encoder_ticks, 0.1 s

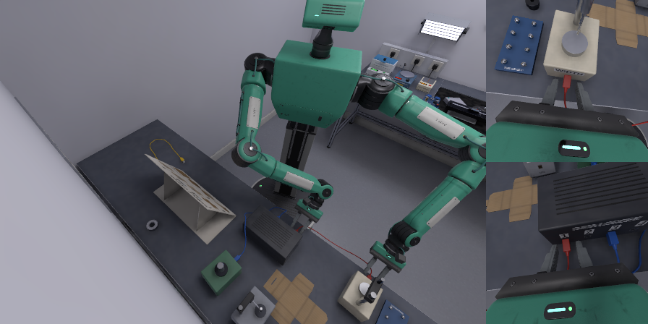R joints 68 -9 -117 84 -146 94 130, 519 109 907, 65 -26 -72, -37 -93 1, 36. L joints 76 66 -119 94 -135 12 42, 607 425 905, 58 -25 -77, -39 -92 0, 36. Torso joints 808. Base. Camera 1034 32 1879, -62 -22 -75, -34 94 1
2825,1948,720,3003,381,3117,3530,36,2910,2802,695,3116,507,2182,2523,36,808,0,0,2048

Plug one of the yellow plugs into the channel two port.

2870,1989,739,3119,400,3146,3525,36,3008,2857,630,3187,609,2201,2413,36,808,0,0,2048
